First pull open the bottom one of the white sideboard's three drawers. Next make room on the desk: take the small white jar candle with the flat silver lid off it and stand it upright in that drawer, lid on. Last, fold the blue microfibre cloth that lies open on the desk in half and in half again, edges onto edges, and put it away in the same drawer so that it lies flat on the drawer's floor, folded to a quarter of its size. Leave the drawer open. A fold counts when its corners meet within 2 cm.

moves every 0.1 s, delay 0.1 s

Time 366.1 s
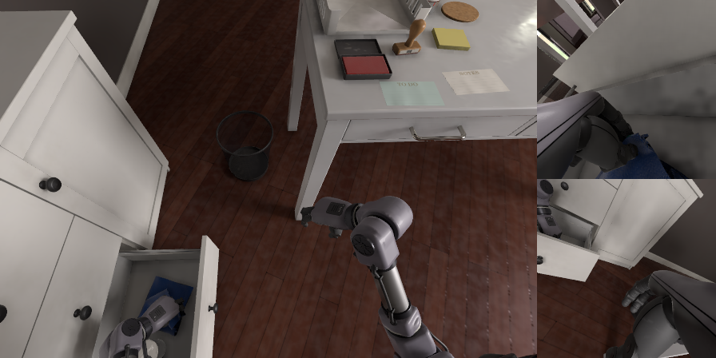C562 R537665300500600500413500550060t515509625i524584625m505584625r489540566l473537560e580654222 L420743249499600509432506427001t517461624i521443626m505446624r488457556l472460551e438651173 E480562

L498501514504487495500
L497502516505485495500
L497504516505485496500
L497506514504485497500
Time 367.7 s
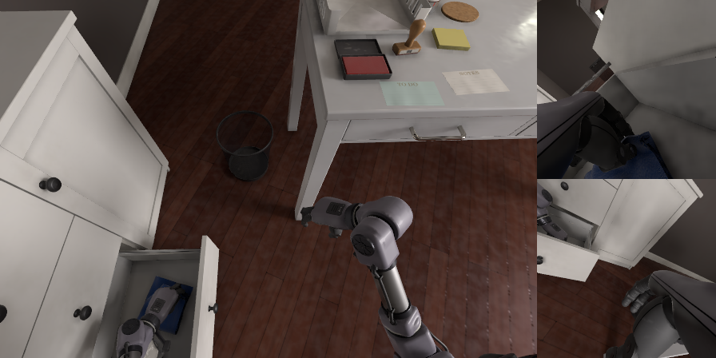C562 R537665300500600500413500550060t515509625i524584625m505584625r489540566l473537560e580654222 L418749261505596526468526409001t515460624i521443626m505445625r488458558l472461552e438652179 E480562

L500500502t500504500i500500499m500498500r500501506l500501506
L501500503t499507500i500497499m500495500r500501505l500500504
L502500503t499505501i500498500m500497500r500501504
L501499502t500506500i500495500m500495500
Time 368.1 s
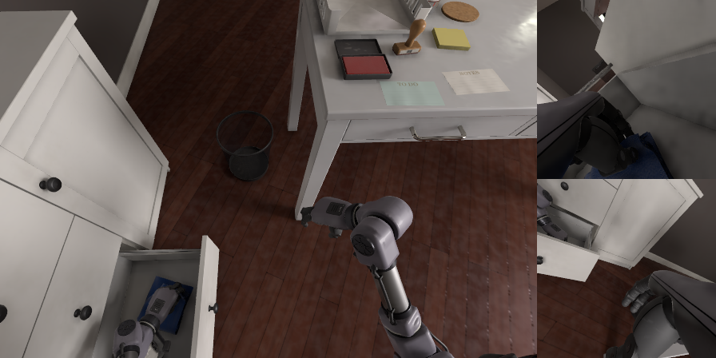C562 R537665300500600500413500550060t515509625i524584625m505584625r489540566l473537560e580654222 L418749262506596529469529410010t515466624i522441625m505441625r489459565l473462559e436652181 E480562

L501499502t500502500i500497500m500498500
L500499502t500504500i500495500m500495500
L501499503t500502500i500498500m500498500
L501499503t500505500i500495500m500495500
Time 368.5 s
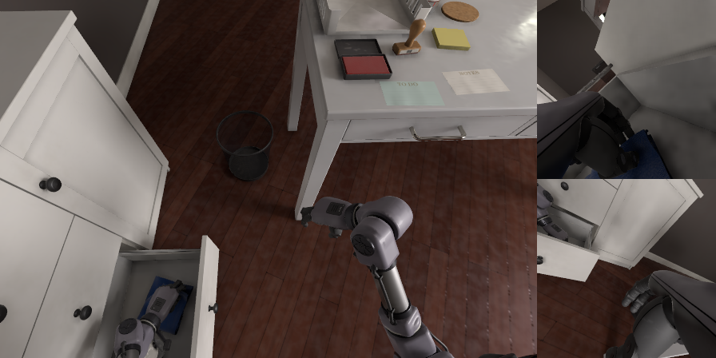C562 R537665300500600500413500550060t515509625i524584625m505584625r489540566l473537560e580654222 L418749263507596528469529410017t515469624i522437625m505437625r489460566l473462560e436652181 E480562

L501499503t500502500i500498500m500498500
L501499503t500505500i500495500m500495500
L501499503t500502500i500498500m500498500
L501499503t500505500i500495500m500495500
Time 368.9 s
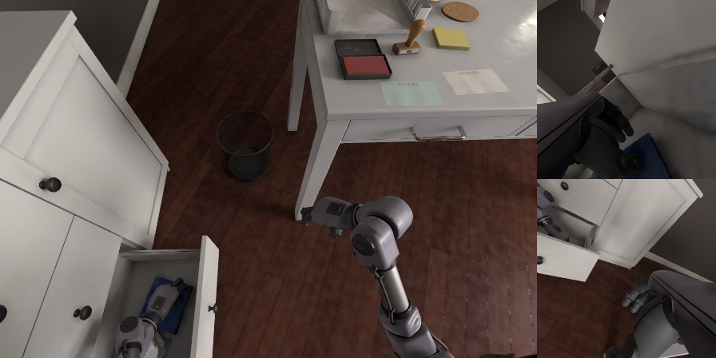C562 R537665300500600500413500550060t515509625i524584625m505584625r489540566l473537560e580654222 L419749264507596529469529410027t515474624i522432625m505432625r489460566l473462560e437652181 E480562

L501499503t500502500i500498500m500498500
L501499503t500505500i500496500m500495500
L501499503t500502500i500498500m500498500
L501499503t500505500i500495500m500495500
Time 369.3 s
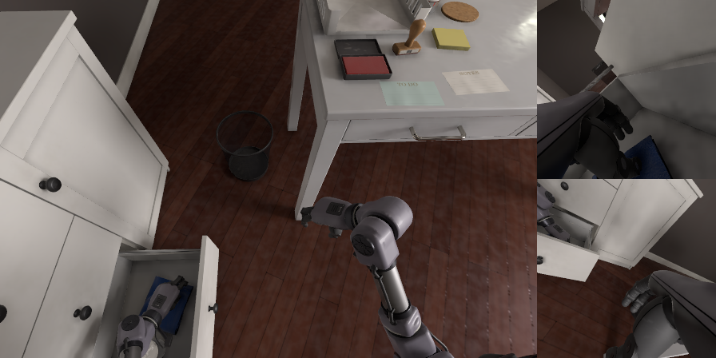C562 R537665300500600500413500550060t515509625i524584625m505584625r489540566l473537560e580654222 L419748265506596528469529410036t515478624i523428625m505428625r489460566l473462560e437652182 E480562

L501499503t500506500i501494500m500495500
hold
L500500501
hold
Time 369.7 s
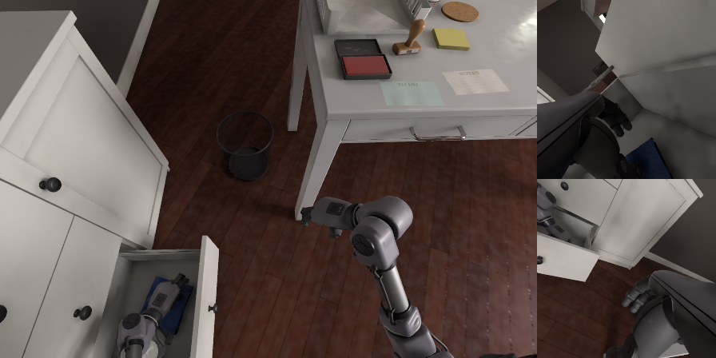C562 R537665300500600500413500550060t515509625i524584625m505584625r489540566l473537560e580654222 L419748266506596529469529410047t515484624i523421625m505422625r489460566l473462560e438652183 E480562

hold
hold
L499497500499498500500i500501500
L497494500496496500500
L494490501493492500500
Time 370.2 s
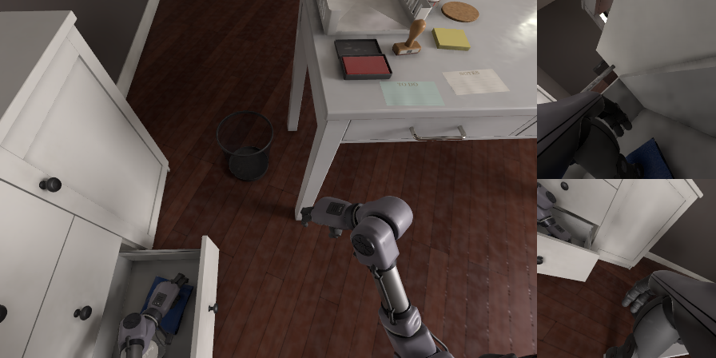C562 R537665300500600500413500550060t515509625i524584625m505584625r489540566l473537560e580654222 L419747266506596528470528409048t515485624i523422625m505422625r489460566l473462560e438653182 E480562

L491487501491488500500t500499500
L489488502491485499500
L488491501492483498500
L486495501492482498500
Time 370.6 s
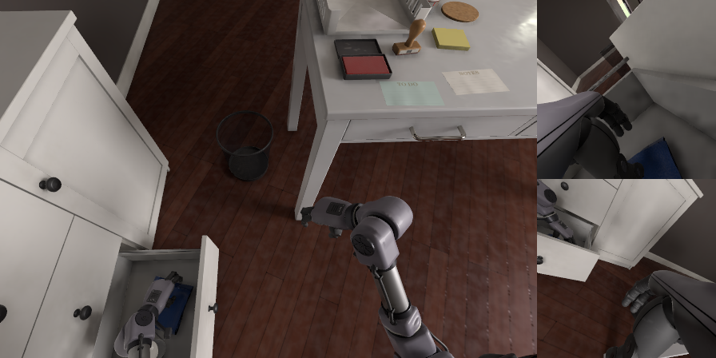C562 R537665300500600500413500550060t515509625i524584625m505584625r489540566l473537560e580654222 L415743266504599516487517402047t515484624i523422625m505422625r489460566l473462560e443653179 E480562

L486498500492482498500
L486500501493482498500
L486500501493482498500i500501500m500501500
L486500500493482498500t501496500i500502500m500502500l500500499
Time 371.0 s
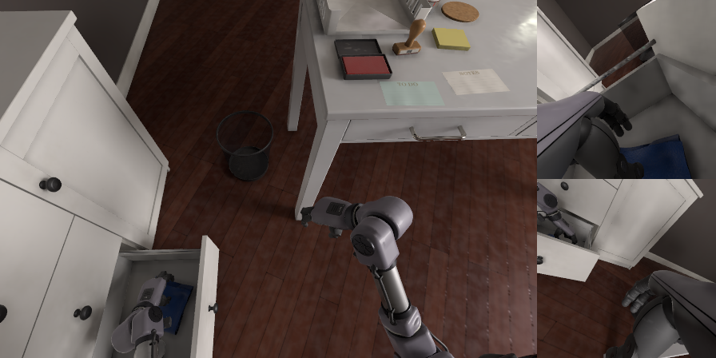C562 R537665300500600500413500550060t515509625i524584625m505584625r489540566l473537560e580654222 L410742266504600508510507401047t515484624i523422625m505422625r489460566l473462560e446654180 E480562

L486500500493482498500t500499500i500501500m500501500l500501500
L486500499493482498500
L485500500493483497500
L486501500493483497500t500501500
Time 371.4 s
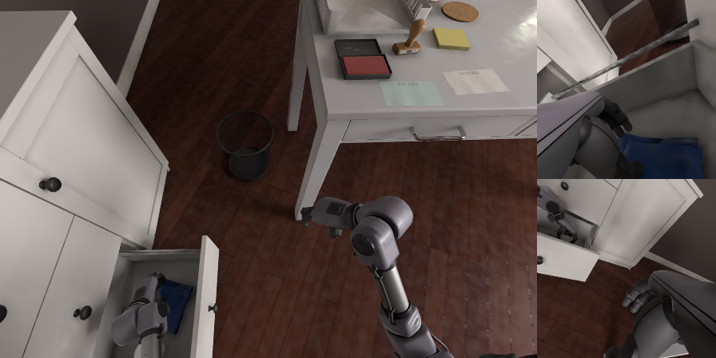C562 R537665300500600500413500550060t515509625i524584625m505584625r489540566l473537560e580654222 L404742265508600499538496408044t515483624i523423625m505423625r489460566l473463560e448654184 E480562

L487501500493484498500l500499500
L490500500495488499500
L494500500497492499500
L497500499
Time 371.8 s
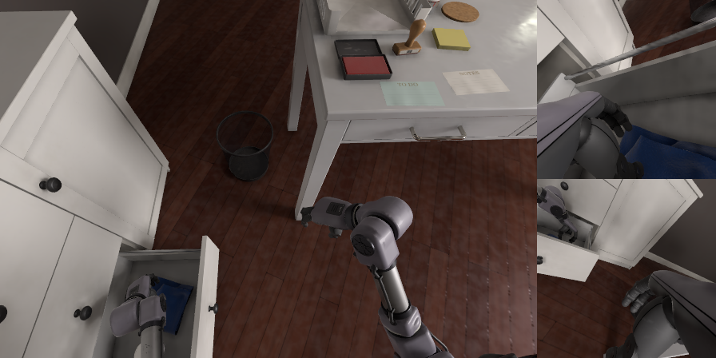C562 R537665300500600500413500550060t515509625i524584625m505584625r489540566l473537560e580654222 L399742265512599493555487417045t515483624i523423625m505423625r489460566l473462560e446654188 E480562

L499500499499499500500
hold
hold
hold
hold
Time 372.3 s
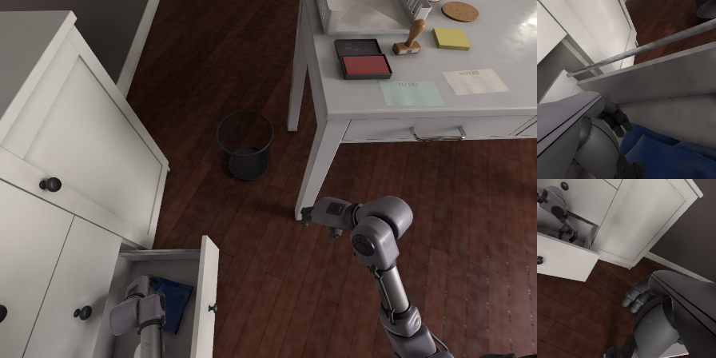C562 R537665300500600500413500550060t515509625i524584625m505584625r489540566l473537560e580654222 L398742265512599492557486419045t515483624i523423625m505423625r489460566l473462560e446654189 E480562

L503501501500503500500t500501500i500499500m500499500
L506501501500506501500t500502500i500498500m500498500
L510502502500511501500
L514503503499515501500t500502500i500498500m500498500
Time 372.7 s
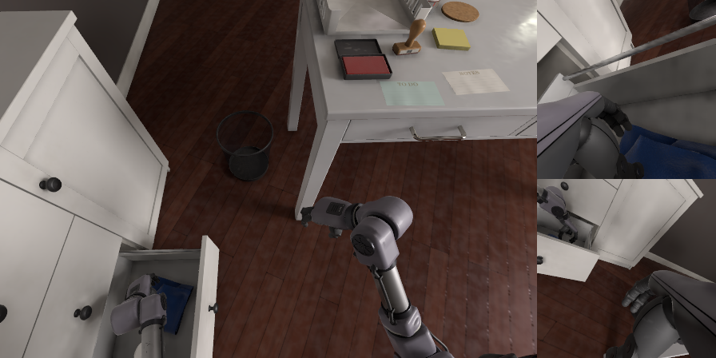C562 R537665300500600500413500550060t515509625i524584625m505584625r489540566l473537560e580654222 L400742265511599491552487416047t515484624i523422625m505422625r489460566l473462560e447654189 E480562

L516503504499518502500t500502500i500498500m500498500
L516503504500520502500
L517504503500520502500t500502500i500498500
L517504502499520501500m500499500
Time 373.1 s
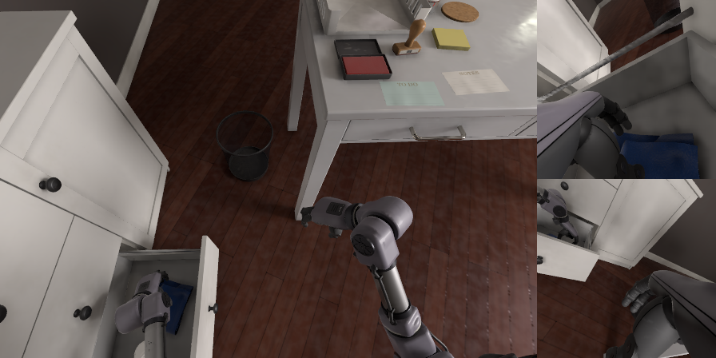C562 R537665300500600500413500550060t515509625i524584625m505584625r489540566l473537560e580654222 L406743267505599488528487405051t515486624i523420625m505420625r489460566l473462560e448655190 E480562

L517505502499520501500
L517507503499519501500
L517509502499519501500
L516510501499519501500
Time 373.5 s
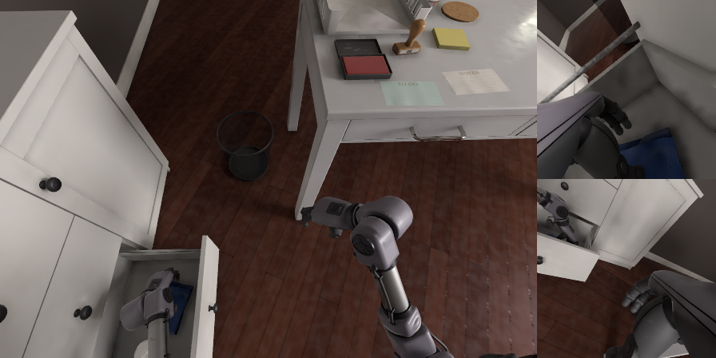C562 R537665300500600500413500550060t515509625i524584625m505584625r489540566l473537560e580654222 L413746268500599486501486401053t515487624i524419625m505419625r489460566l473462560e449655191 E480562

L515510501499519501500
L514510500499517500500
L511509500499512500500
L506508501499507500500
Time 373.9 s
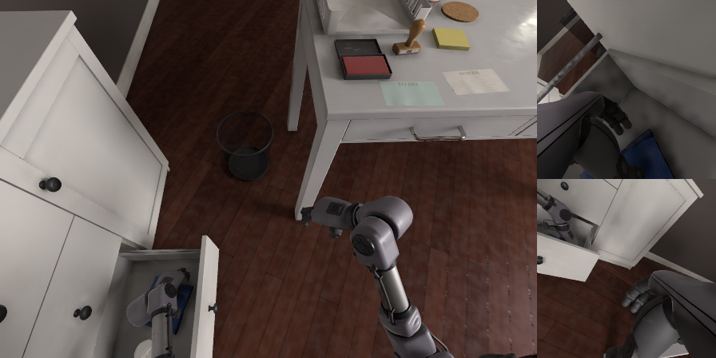C562 R537665300500600500413500550060t515509625i524584625m505584625r489540566l473537560e580654222 L419750268495599485478484404053t515487624i524419625m505419625r489460566l473462560e450654195 E480562

L503508500
L501508500499501500500t500498500i500502500m500501500
L500506500t501496500
L499504500t501491499i500504500m500504499r500500498l500500498
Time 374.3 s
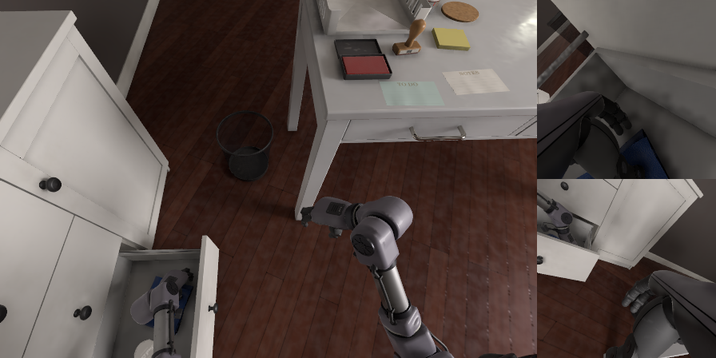C562 R537665300500600500413500550060t515509625i524584625m505584625r489540566l473537560e580654222 L420754268494599484472483406052t515486624i524420625m505420625r489460566l473462560e449654199 E480562

L499503498t500498500i500502500m500502500r500501500l500501500
L499502498499500501500t500498500i500502500m500502500r500501500
L500500498t500493500i500504500m500504500r500500499l500500499
L500500498t501486498i499508499m500507499r500500497l500500497
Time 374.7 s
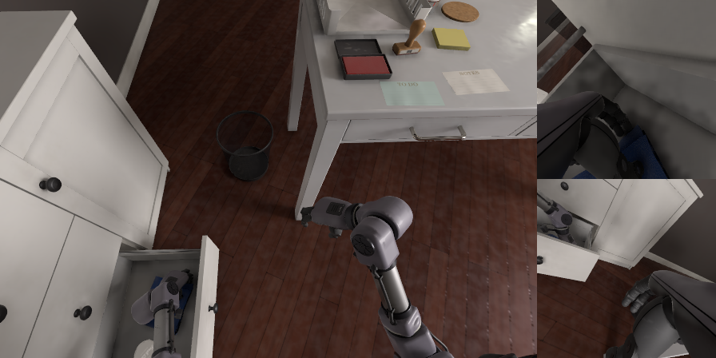C562 R537665300500600500413500550060t515509625i524584625m505584625r489540566l473537560e580654222 L420755267493598484472482406045t515482624i523422625m505422625r489461566l473463559e449654200 E480562

L499499497501500500500t501484497i499509499m500508498
L499499497t501486497i499508499m500508498r500500497l500500498
L499499497502500499500t500491498i500506499m500507499r500500497l500500498
L500499497503500499500t500494499i500505500m500505500l500500498
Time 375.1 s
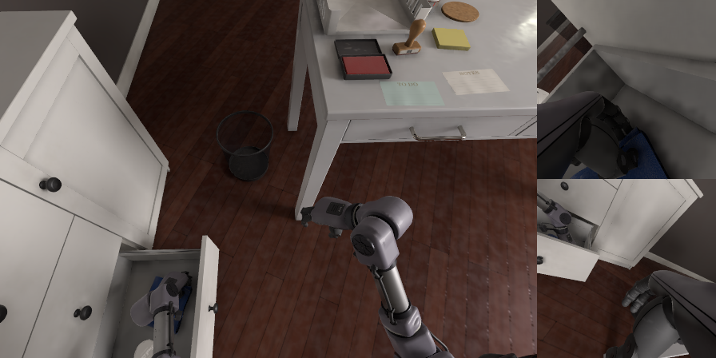C562 R537665300500600500413500550060t515509625i524584625m505584625r489540566l473537560e580654222 L420754266493599484472483405017t516465621i522433624m505432623r489460562l473463556e449654198 E480562

L499499497503500499500t500495499i500505500m500505500r500499497l500500498
L499499497503500499500t500495499i500505500m500504500l500499498
L499499497503500499500t500494499i500505499m500504500r500499497l500499498
L499499497503500499500i500505499m500504500r500499498l500499498
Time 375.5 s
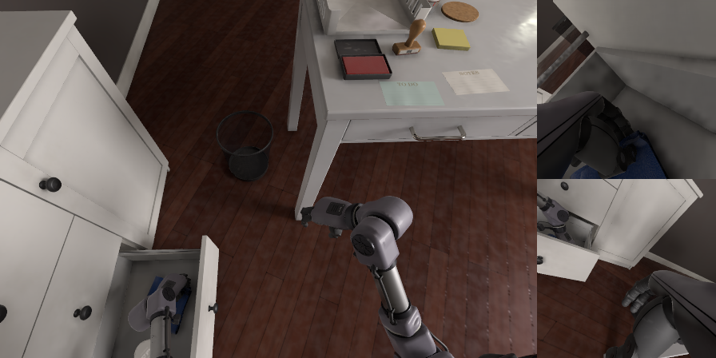C562 R537665300500600500413500550060t515509625i524584625m505584625r489540566l473537560e580654222 L420754265494599488472487405009t516461621i522437624m505437623r489459559l473463554e449654195 E480562

L499499497503500499500t501494499i500505499m500504499
L499499496503500499500t501493498i500506499m500505499r500499499l500499499
L499499496504500499500i499506499r500499499
L499499496504500499500t501493498m500505499r500499499l500499499
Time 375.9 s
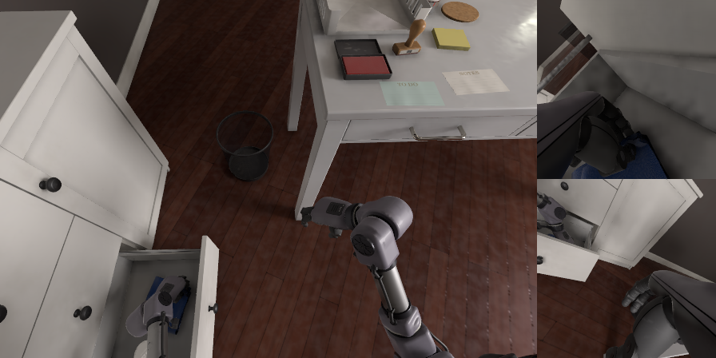C562 R537665300500600500413500550060t515509625i524584625m505584625r489540566l473537560e580654222 L419753264496600492472491404005t516459621i522439624m505440623r488458557l473461552e448654192 E480562

L498499496504500499500t501492497i499507498l500499499
L499499496504500498500t501491497m500505498r500499500
L499499497504500498500i499507498m500505498l500499500
L499499498505500499500
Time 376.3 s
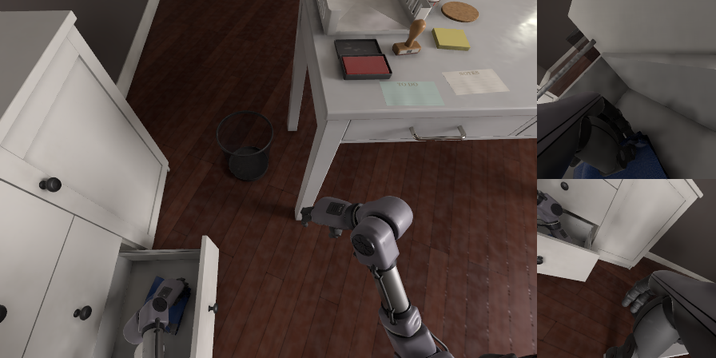C562 R537665300500600500413500550060t515509625i524584625m505584625r489540566l473537560e580654222 L419753263498600499472498404004t516460622i522440625m505441624r488457556l472460551e446654189 E480562

L499498498505500499500t501491497
L499498498505500498500i499508498
L499499498m500506498
L500500498502501499500t501490497
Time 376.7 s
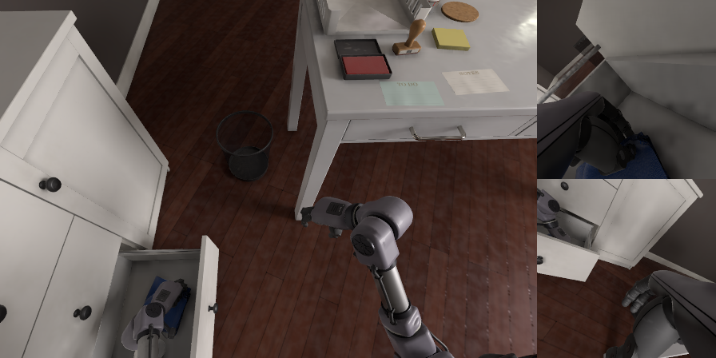C562 R537665300500600500413500550060t515509625i524584625m505584625r489540566l473537560e580654222 L418752262500600506472505404004t516459622i522440625m505441624r488457556l472460551e445654186 E480562

L500499499
L500498499501501500500i499508497
L501495497501502501500t501489496m500507497
L501491495501504501500i499509497
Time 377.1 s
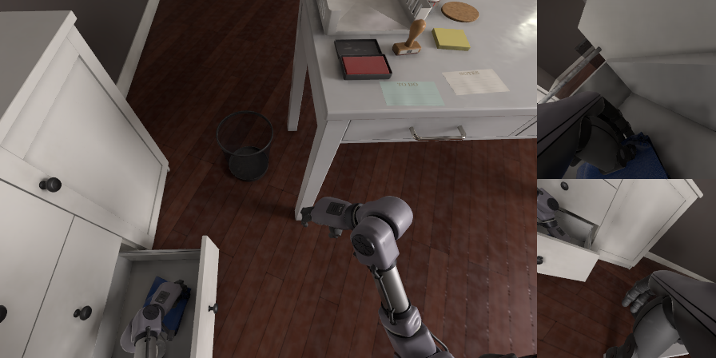C562 R537665300500600500413500550060t515509625i524584625m505584625r489540566l473537560e580654222 L419751262500600507470507405004t515459622i522440625m505441625r488457556l472460551e444654184 E480562

L501488494501505501500
L502488493500506502500
L502490495500505502500
L501494497500503501500
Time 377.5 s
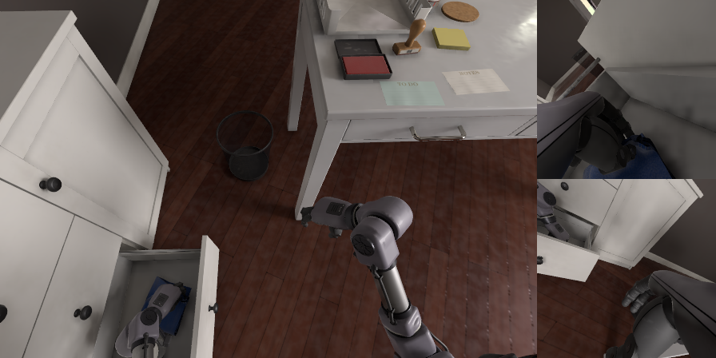C562 R537665300500600500413500550060t515509625i524584625m505584625r489540566l473537560e580654222 L419747259498600508463507407003t515459622i522440625m505442625r488457556l472460551e444654179 E480562

L500496499
hold
hold
hold
L500502501501499499500
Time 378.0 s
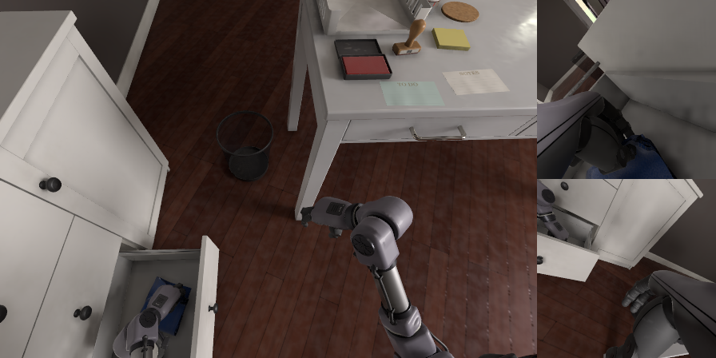C562 R537665300500600500413500550060t515509625i524584625m505584625r489540566l473537560e580654222 L419745259498600508462507408003t515459622i522440625m505442625r488457556l472460551e444653177 E480562

L499504503501498498500
L498507505501495498500
L497509507501493498500
L498511507502494498500
